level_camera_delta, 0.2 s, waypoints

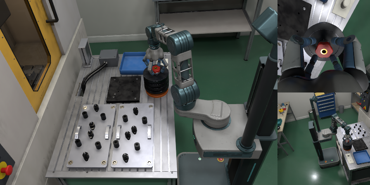R 9 1024 1236, 0 100 0, 88 0 -47, 70, tips 0 -44 157, 44 0 157, 0 45 157, -44 0 157. Base. Camera 1203, -6 70 71, 100 9 0

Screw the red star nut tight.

R500500500500489500499t500500500i501500500m500500500r499500500 B500500500
